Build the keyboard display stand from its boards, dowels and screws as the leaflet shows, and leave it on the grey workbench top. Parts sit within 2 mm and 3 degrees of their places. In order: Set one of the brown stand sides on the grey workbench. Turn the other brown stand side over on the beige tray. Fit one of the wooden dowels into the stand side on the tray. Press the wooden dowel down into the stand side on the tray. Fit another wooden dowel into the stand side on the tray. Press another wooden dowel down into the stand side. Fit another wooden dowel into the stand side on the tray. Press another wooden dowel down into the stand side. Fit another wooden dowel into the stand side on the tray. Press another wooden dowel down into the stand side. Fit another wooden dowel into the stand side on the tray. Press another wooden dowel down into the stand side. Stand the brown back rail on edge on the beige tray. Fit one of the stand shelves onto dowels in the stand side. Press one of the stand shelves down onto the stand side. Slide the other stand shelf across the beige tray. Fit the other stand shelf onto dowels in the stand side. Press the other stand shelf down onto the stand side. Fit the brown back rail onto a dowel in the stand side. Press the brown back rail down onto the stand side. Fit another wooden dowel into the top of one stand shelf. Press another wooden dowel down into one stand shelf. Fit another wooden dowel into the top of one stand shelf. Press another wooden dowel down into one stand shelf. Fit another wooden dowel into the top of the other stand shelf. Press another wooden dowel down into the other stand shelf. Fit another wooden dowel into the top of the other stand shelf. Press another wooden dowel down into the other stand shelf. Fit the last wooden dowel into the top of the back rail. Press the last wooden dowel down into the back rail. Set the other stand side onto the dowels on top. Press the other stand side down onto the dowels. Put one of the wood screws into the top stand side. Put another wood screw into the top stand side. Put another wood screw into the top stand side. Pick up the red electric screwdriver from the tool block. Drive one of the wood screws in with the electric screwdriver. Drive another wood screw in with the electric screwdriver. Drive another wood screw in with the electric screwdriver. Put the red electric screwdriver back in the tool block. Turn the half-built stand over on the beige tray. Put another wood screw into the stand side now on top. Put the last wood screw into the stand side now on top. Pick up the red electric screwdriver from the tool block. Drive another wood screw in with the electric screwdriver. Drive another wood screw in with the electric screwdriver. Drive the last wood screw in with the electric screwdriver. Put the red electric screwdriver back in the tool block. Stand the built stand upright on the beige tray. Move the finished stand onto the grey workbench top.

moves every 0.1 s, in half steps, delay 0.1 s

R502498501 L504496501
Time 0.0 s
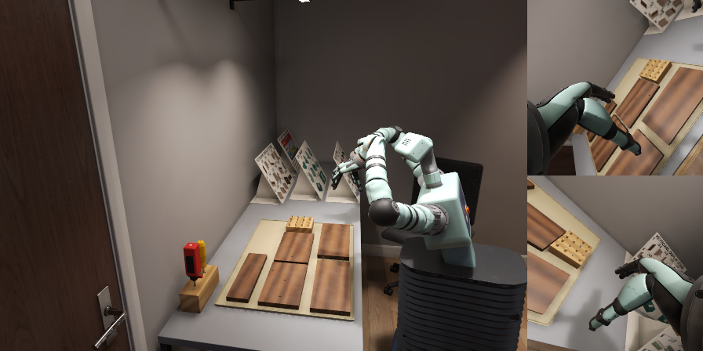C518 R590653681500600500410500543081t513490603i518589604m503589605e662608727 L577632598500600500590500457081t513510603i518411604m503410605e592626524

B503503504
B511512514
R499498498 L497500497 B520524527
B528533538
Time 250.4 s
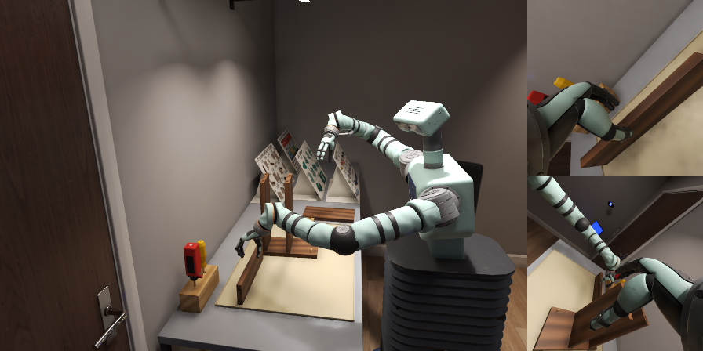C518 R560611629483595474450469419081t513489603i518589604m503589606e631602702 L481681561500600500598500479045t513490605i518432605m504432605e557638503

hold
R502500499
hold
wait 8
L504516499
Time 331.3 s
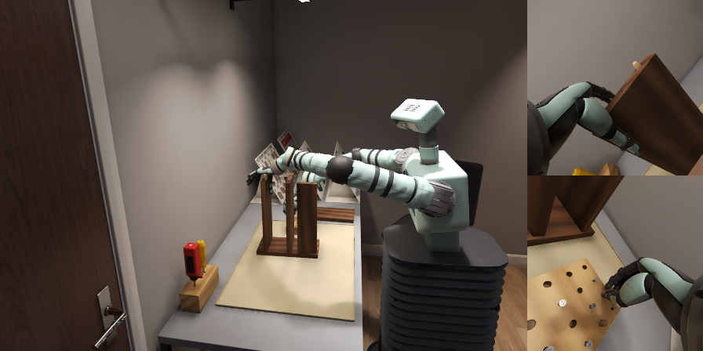C518 R525692672501600500400501494000t513533604i520546605m505546605e614631707 L492632616473595513587530460081t513510603i517411604m504410605e561593535

R503478497 L506420495
L501430496
L499460498
L501486498
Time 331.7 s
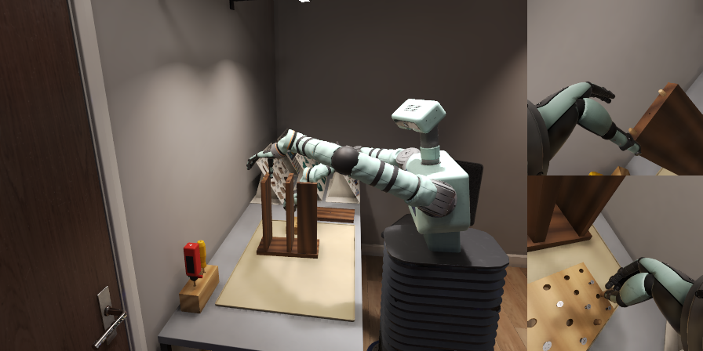C518 R526688672500600500400500494000t513533604i520546605m505546605e614628707 L492616616472595513587531460081t513510603i517411604m504410605e564586537

hold
hold
hold
L503498497
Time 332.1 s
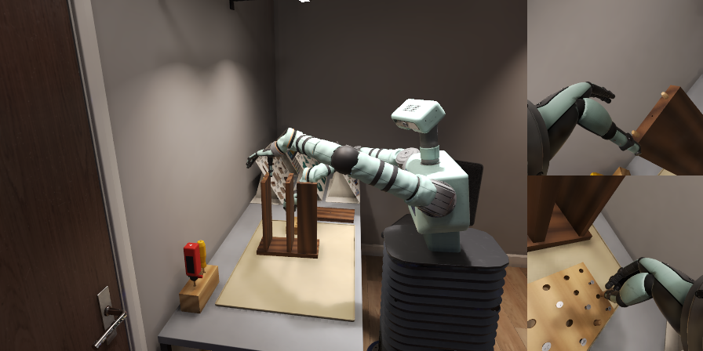C518 R526688672500600500400500494000t513533604i520546605m505546605e614628707 L492616616472595513586531460081t513510603i517411604m504410605e564586537

R505496497 L501498496
L502498494
hold
R503498497
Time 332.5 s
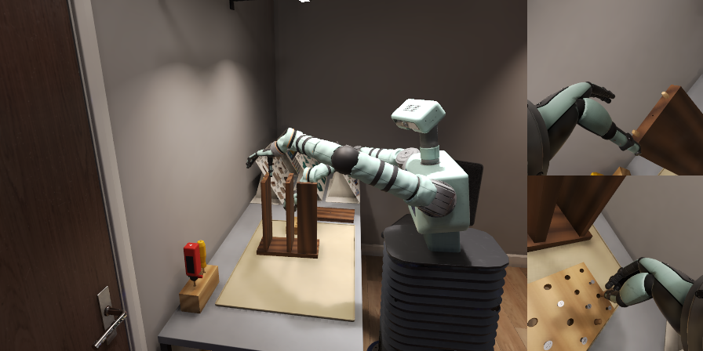C518 R526688672500600500400500494000t513533604i520546605m505546605e614628707 L492616616472595513586531460081t513510603i517411604m504410605e564585536

hold
hold
R503460490500496500500e496478499 L514502475500514500500
R501424484499490502500e498460501 L526508453498528499500
R501408473499488502500 L529506442499532498500
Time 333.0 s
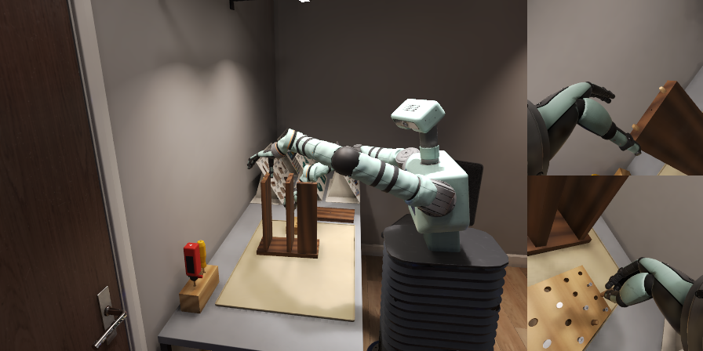C518 R526682671500600500400500492000t513533604i520546605m505546605e614626708 L494616613473595515583531454081t513510603i517411604m504410605e564586533

R501406469499488502500 L529508442501530498500
R499404468499488502500 L530508446501532498500
R499408466499488502500 L530508448499532498500
R498408464499488502500 L530508448499532498500
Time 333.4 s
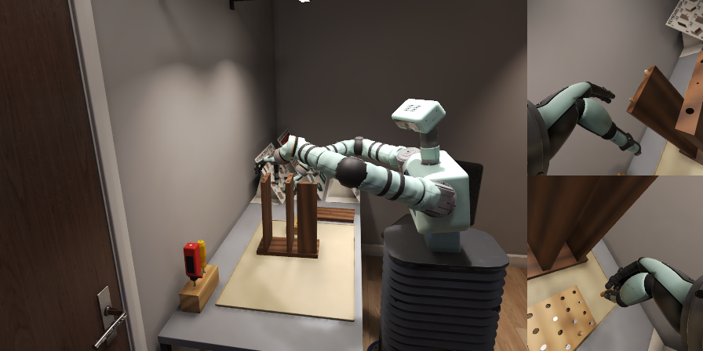C518 R526660664498600499402498481000t513534604i520546605m505546605e613615707 L501619600478595520568530433081t513510603i517411604m504410605e564590511

R499408460499488502500 L530508448499532496500
R500410456500488500500 L528508446499532496500
R499410454500488500500 L527506450499530498500
R499412454498488501500 L519502470500520500500
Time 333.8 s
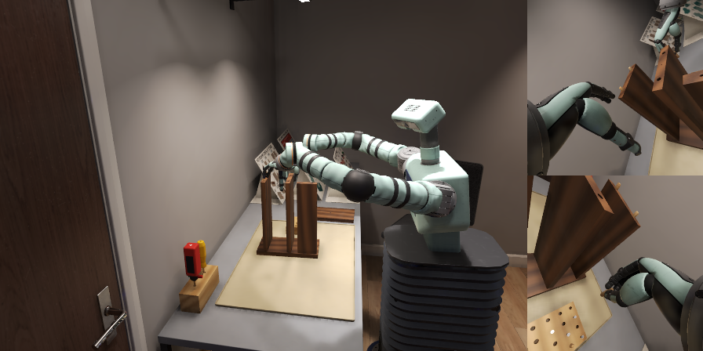C518 R525642656497600499404497473000t513534604i520546605m505546605e611609705 L506621590484596523554528420081t513510603i517411604m504410605e566595502

R499414452498488501500
R498416449499486502500
R499418448499486504500
R498422441499484504500 L502498499
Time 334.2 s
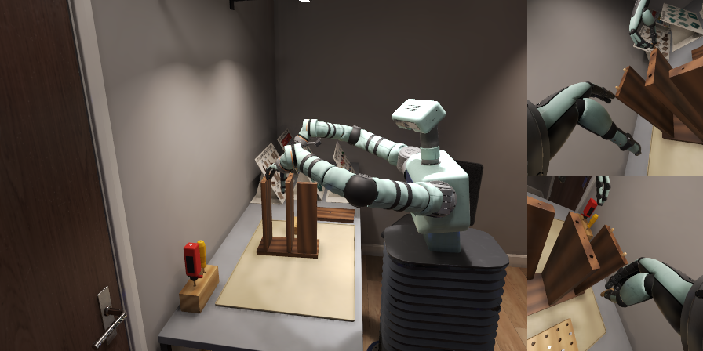C518 R524624645496600498407496464000t513534604i520546605m505546605e605601698 L508621588486596524549528417081t513510603i517411604m504410605e566597498

R498432435499480504500
R498462435499476504500
R500498444498474506500
R501522467499484504500
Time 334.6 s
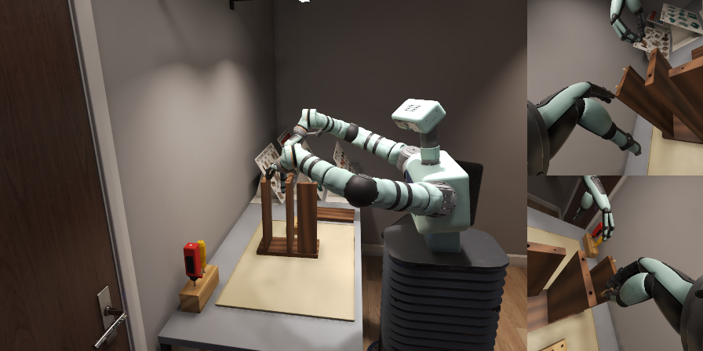C518 R523613631494600496414493449000t513534604i520546605m505546605e599596690 L508621587486596524549528417081t513510603i517411604m504410605e566597498

R502528492
R504518501e501510504
hold
hold
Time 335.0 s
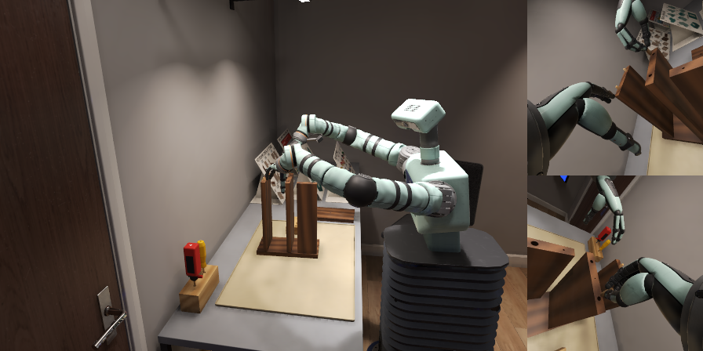C518 R523618628493600496417492445000t513534604i520546605m505546605e598599690 L508621588486596524549528417081t513510603i517411604m504410605e567597498

hold
hold
hold
L503498503
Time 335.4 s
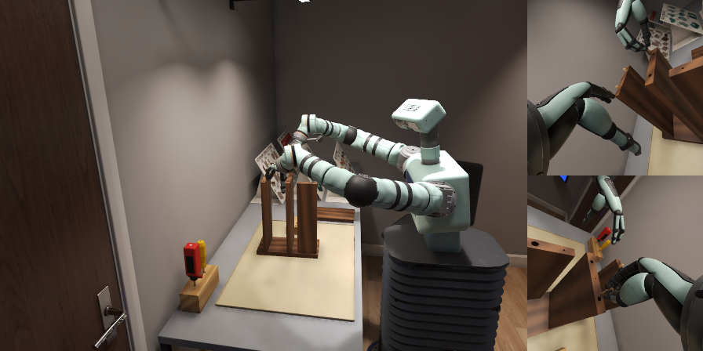C518 R523618628493600496417492445000t513534604i520546605m505546605e598599690 L508621587486596524549528417081t513510603i517411604m504410605e567597498

R501496502 L503498503
L501498502498500499500
L502496501
hold
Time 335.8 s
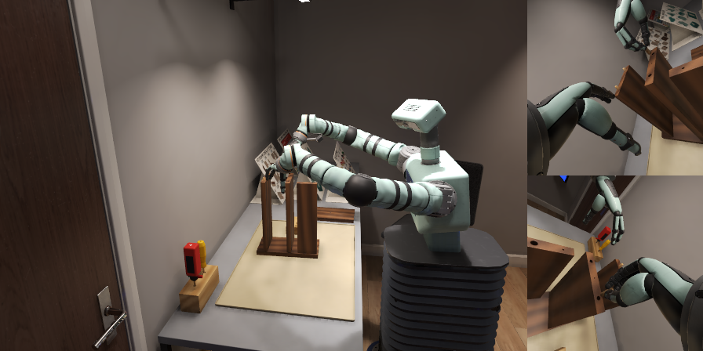C518 R523618628493600496417492445000t513534604i520546605m505546605e598599690 L507622588486596524549527417081t513510603i517411604m504410605e566597498

hold
R506498502
R508500502
R507500504
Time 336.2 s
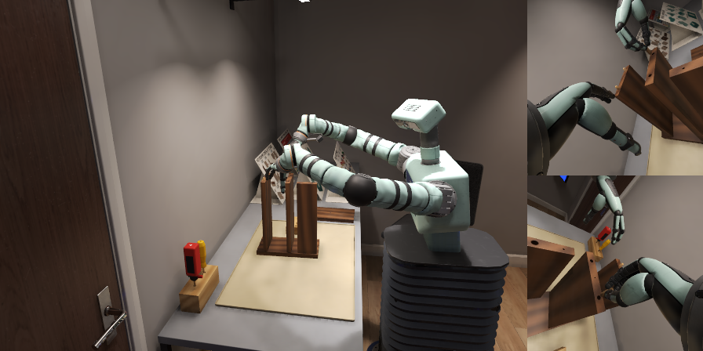C518 R523618629493600496417492445000t513534604i520546605m505546605e598599690 L507621588486596524549527417081t513510603i517411604m504410605e566597499

R507500504
R506500502
hold
hold
hold
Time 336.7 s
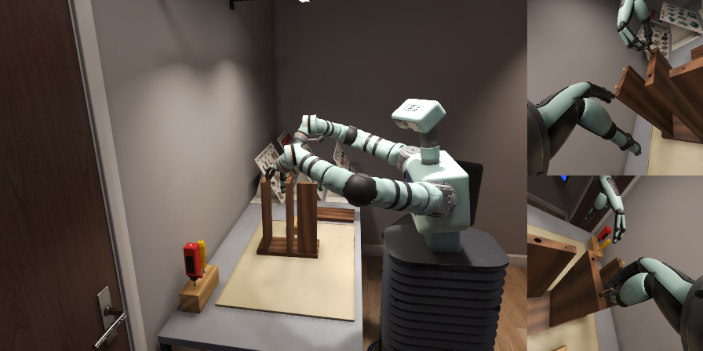C518 R524619629493600496417492445000t513534604i520546605m505546605e599599691 L507621588486596524549527417081t513510603i517411604m504410605e566597499

R504498499
R504502499
R502504499
R502508501
R504510501
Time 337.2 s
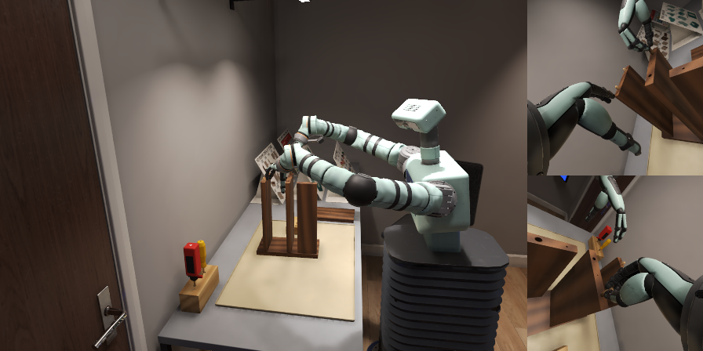C518 R524620629493600496417492445000t513534604i520546605m505546605e599600691 L508621588486596524549527417081t513510603i517411604m504410605e566597499

hold
hold
R501500498
hold
hold
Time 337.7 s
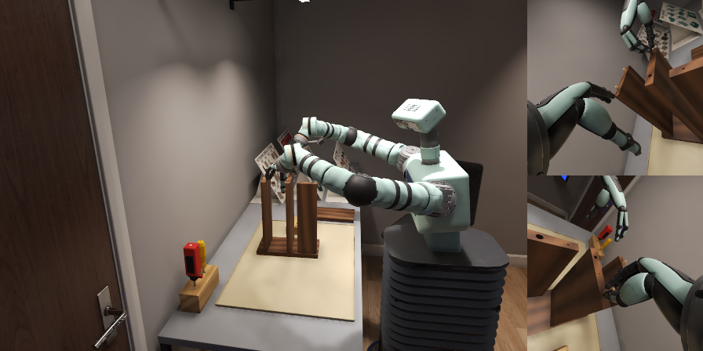C518 R524621629493600496417492445000t513534604i520546605m505545604e599601691 L508621588486596524549527417081t513510603i517411604m504410605e566597499

Rt500501500i499500500m500501500
Rt500495501i500504501m500505501
Rt500491501i500507501m500508501
Rt500491501i500507500m500508501
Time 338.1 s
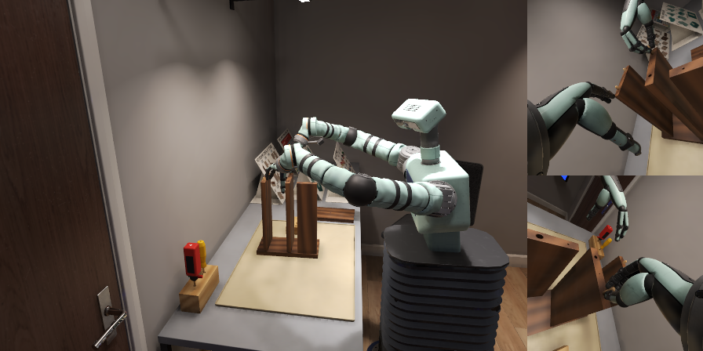C518 R524621629493600496417492445004t513531604i520548605m505548605e599601691 L508621588486596524549527417081t513510603i517411604m504410605e566597499

Rt500494500
Rt500498500m500502500
hold
hold
hold
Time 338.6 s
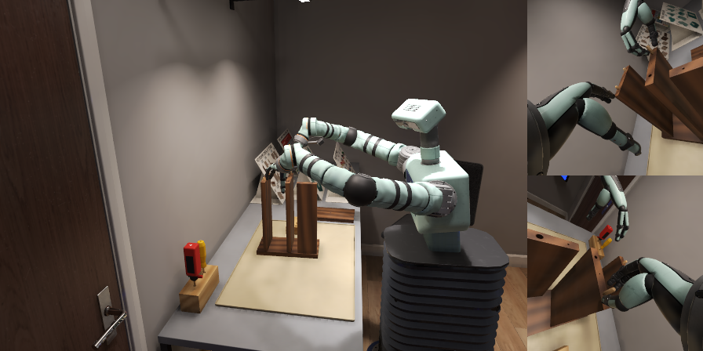C518 R524621629493600496417492445017t513525605i520554605m505554605e599601691 L508621588486596524549527417081t513510603i517411604m504410605e566597499

R504494501
R504478501
R504462501
R513462514500508500500
R520472531501518498500
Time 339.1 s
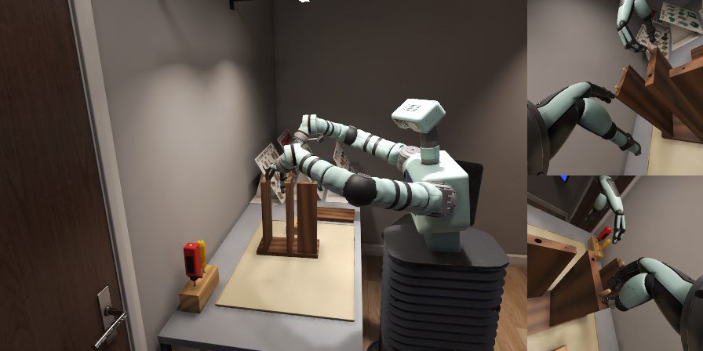C518 R524617629493600496417492445017t513525605i520554605m505554605e599599691 L507621588486596524549527417081t513510603i517411604m504410605e566597499

R528512548501522496500
R534552556501522496500
R534574556501520496500
R529582550501516496500
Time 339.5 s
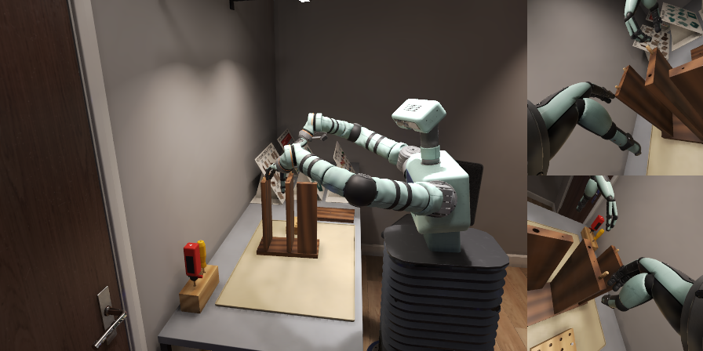C518 R531622640495600497408494460017t513525605i520554605m505554605e608600701 L508621588486596524549528417081t513510603i517411604m504410605e566597499

R527584545501514496500
R527584543501512498500 L505498504500498500500
R528584541501512498500 L513494533502486501500
R528586541501512498500 L523488565502472501500e497454547
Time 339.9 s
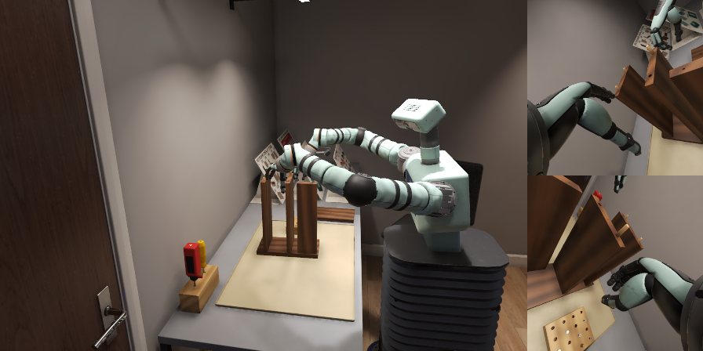C518 R536642651496600498405496470017t513525605i520554605m505554605e617607708 L508622589486596524551528419081t513510603i517411604m504410605e566595500

R527586543501512498500e531526522 L529486579501466502500e500444558
R527586545501512498500 L531484582501466502500
R525586543501512498500 L529484581501466502500
R526586541501512496500 L527486579501466502500
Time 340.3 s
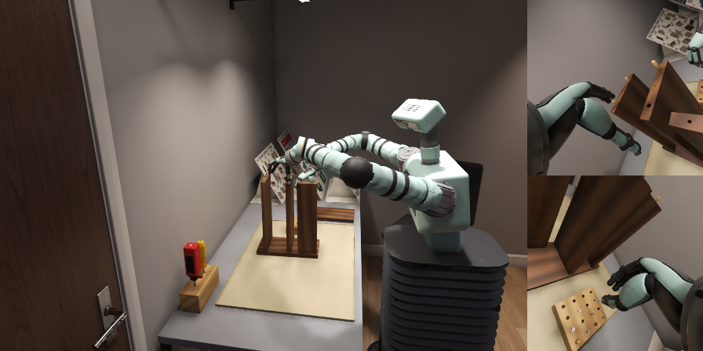C518 R541659659497600499402497478017t513525605i520554605m505554605e623612712 L513619604480596521567529432081t513510603i517411604m504410605e566586511

R526584541501512496500 L526486576501468502500
R526584541501512498500 L528486577501468502500
R528582541501512498500 L527486579501466502500
R528576541502514499500 L526488574501468504500
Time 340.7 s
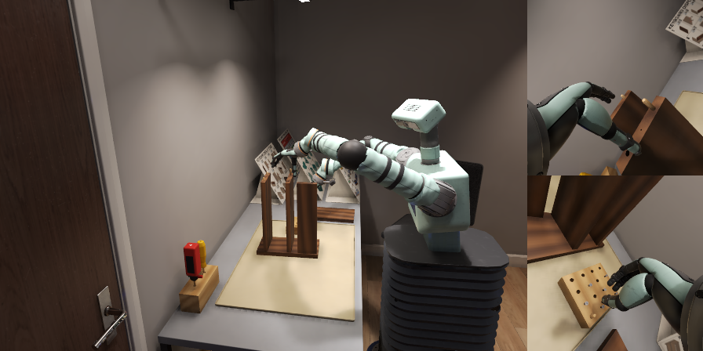C518 R547679669499600499401499487017t513525605i520554605m505554605e629619715 L518617622475595516582530451081t513510603i517411604m504410605e567578531

R518544524 L519490543501480502500
R507512504 L507494510
hold
R499496496500500500500
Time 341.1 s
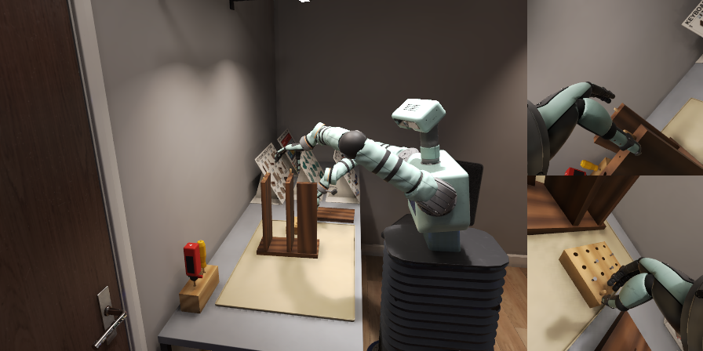C518 R550691675500600500400500493017t513525605i520554605m505554605e632623716 L521615633471595512588531464081t513510603i517411604m504410605e571576545

R501496498
hold
hold
hold
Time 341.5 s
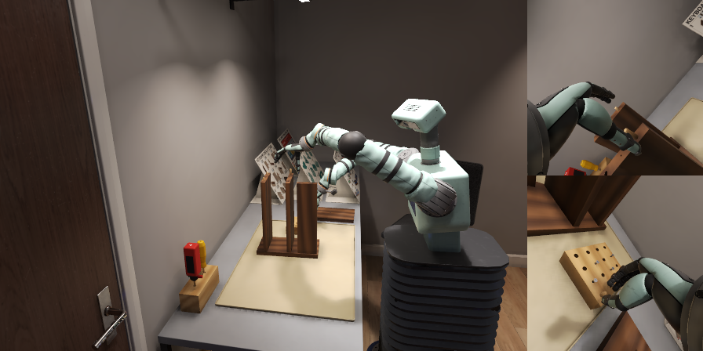C518 R550690675500600499400500494017t513525605i520554605m505554605e632623716 L521616632472595512588531464081t513510603i517411604m504410605e571576545

R501494496 L502496494
R502494494 L500496492
hold
hold
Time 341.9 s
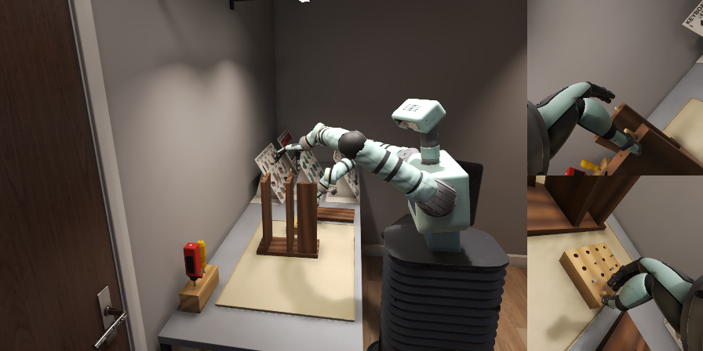C518 R550690675500600500400500494017t513525605i520554605m505554605e632623716 L521615632471595512588531464081t513510603i517411604m504410605e570576544

hold
L502526499
L503554497e490518505
L503562497e490520507
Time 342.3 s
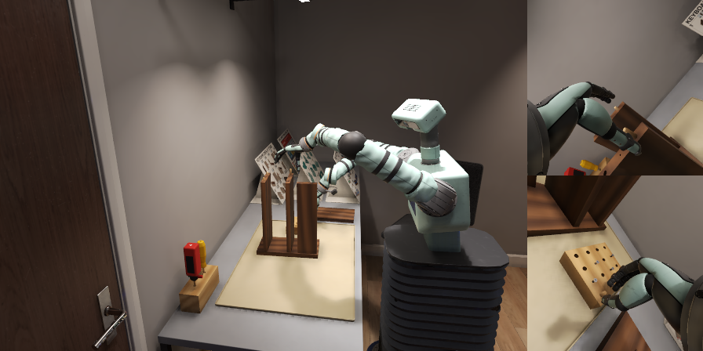C518 R550690675500600499400500494017t513525605i520554605m505554605e632623716 L521620632471595512588531464081t513510603i517411604m504410605e569578545

L503562497
L503558497
L502552499
L502540499
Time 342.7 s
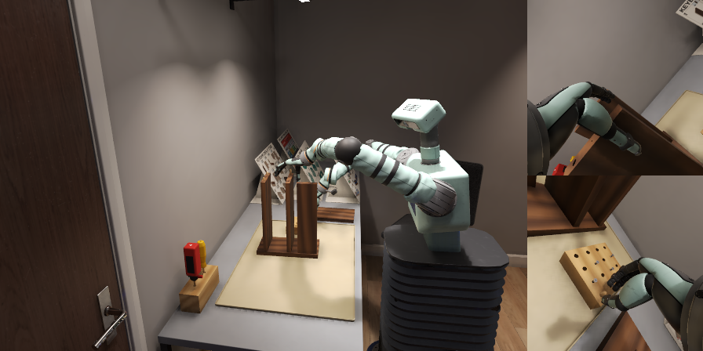C518 R550690674500600499400500493017t513525605i520554605m505554605e632623716 L521634632471595512588531464081t513510603i517411604m504410605e567583546

L501530498
L501528498
R501500498 L499532498
R498512501 L496534499
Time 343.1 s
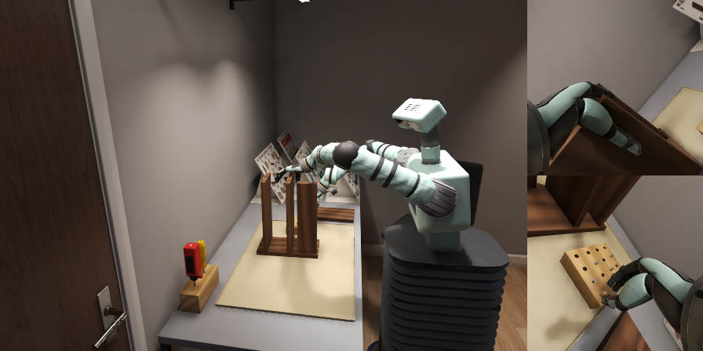C518 R551690674500600500400500493017t513525605i520554605m505554605e632623716 L521639632471595512588531464081t513510603i517411604m504410605e566585546

R495524503 L496536501
R495522503 L499536504498500501500
R498516501500502500500 L499536504
R499508502 L499534504
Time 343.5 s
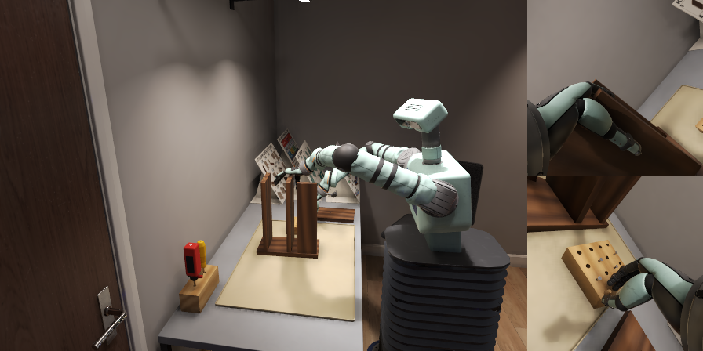C518 R550694674500600500400500494017t513525605i520554605m505554605e631626716 L520641632472595512588530464081t513510603i517411604m504410605e565587547

R499502502500500500500
hold
R498498501
hold
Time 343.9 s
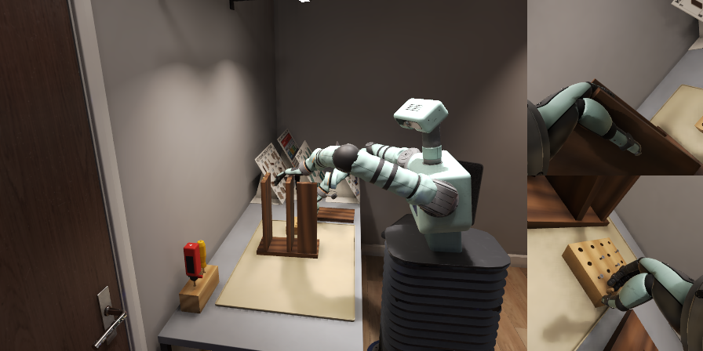C518 R550695675500600500400500494017t513525605i520554605m505554605e631627716 L520641632472595513588530464081t513510603i517411604m504410605e565587547

hold
R498498501
R495498503
hold
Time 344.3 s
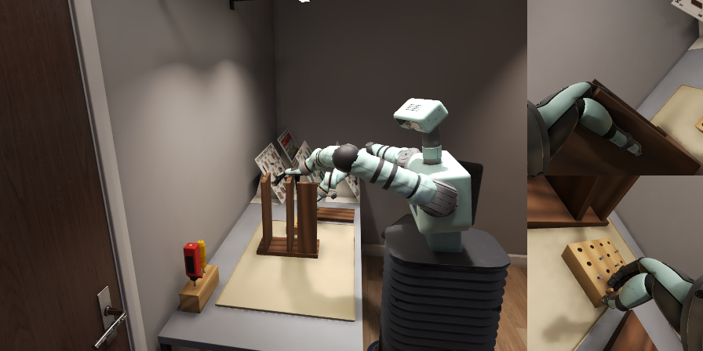C518 R550695675500600500400500494017t513525605i520554605m505554605e631627716 L520641632473595512588530464081t513510603i517411604m504410605e565587547

hold
R499500502
hold
Rt500503500i500498500m500498500
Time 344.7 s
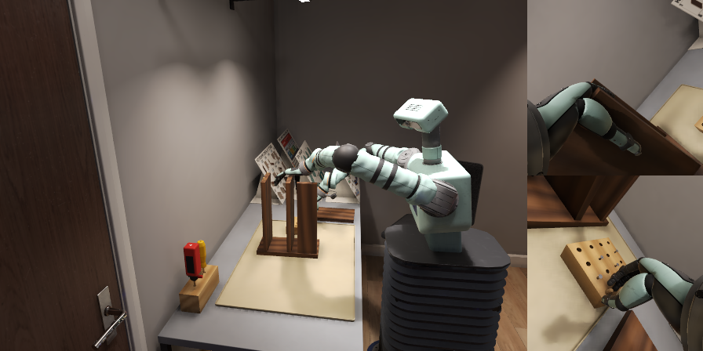C518 R550695675500600500400500494017t513525605i520554605m505554605e631627716 L520641632473595512588530464081t513510603i517411604m504410605e565587547

Rt500506500i500496500m500495500
Ri500496500
Rt500505500i500495500m500495500
Rt500502500i500497500m500498500
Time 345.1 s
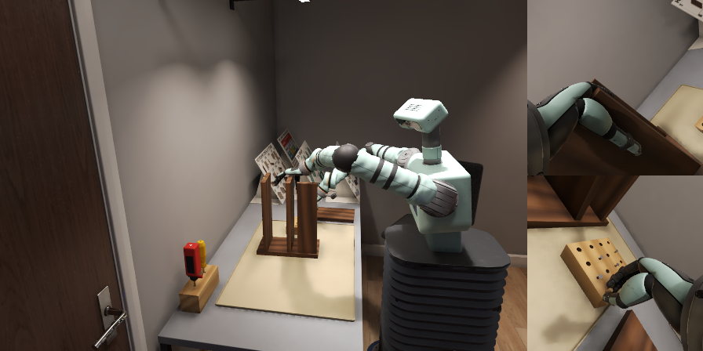C518 R550695675500600500400500494007t513530605i520550605m505549605e631627716 L520641632473595512588530464081t513510603i517411604m504410605e565587547

Rt500505498m500498499
Rt500501500i500499500m500498500
Rt500503499m500499499
Rt500506498i499497499m500497499
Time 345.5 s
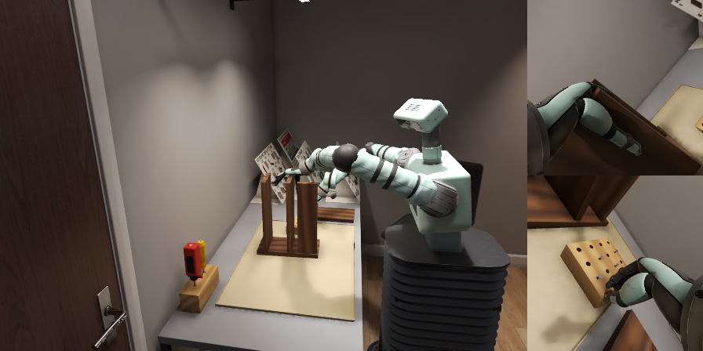C518 R550695675500600500400500494003t513532604i520548605m505547605e631627716 L520641632473595512588530464081t513510603i517411604m504410605e565587547

Rt500505498m500498499
hold
hold
hold
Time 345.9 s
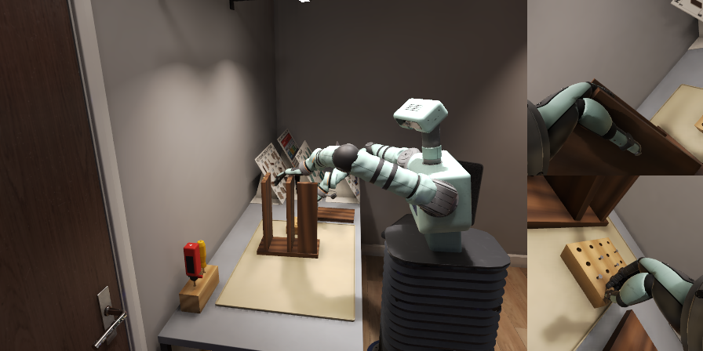C518 R550695675500600500400500494001t513534604i519548605m505547605e631627716 L520641632473595512588530464081t513510603i517411604m504410605e565587547

hold
hold
R498500499t500504499
hold
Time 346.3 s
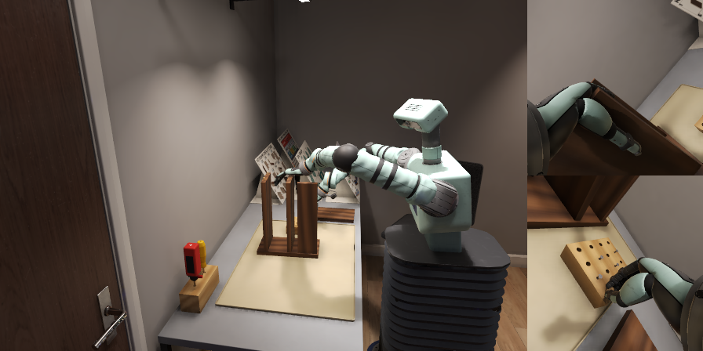C518 R550695675500600500400500494001t513534604i519548605m505547605e631627716 L520641632473595512588530464081t513510603i517411604m504410605e565587547

Ri500497499
hold
L499528502
R500496500 L502514501
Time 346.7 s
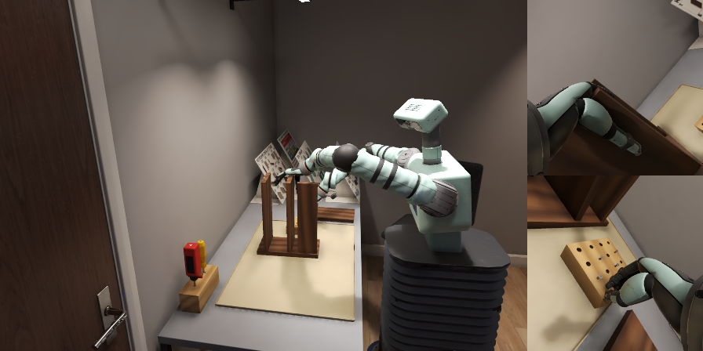C518 R550695675500600500400500494001t513534604i520547605m505546605e631627716 L520641632473595512588530464081t513510603i517411604m504410605e565587547

R500492500 L504494499
R500484500 L504468499e510478501
R500474500 L504440499e515468498
R505466497 L507422496e517466492
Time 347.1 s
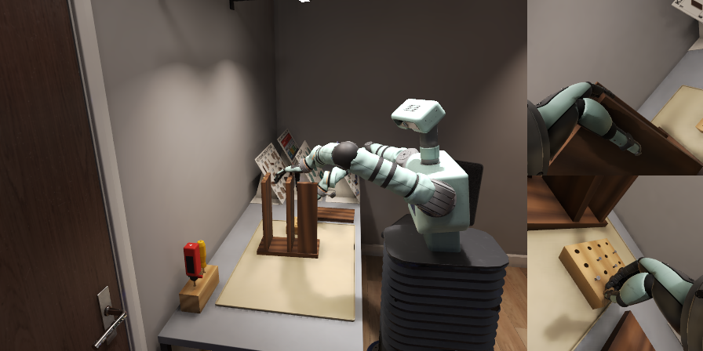C518 R549693676500600500400500494000t513534604i520547605m505547605e632625716 L520635632472595511588530464081t513510603i517411604m504410605e567582546

R506464495 L508420494
R503476497 L503422497
L499428498
L501454498
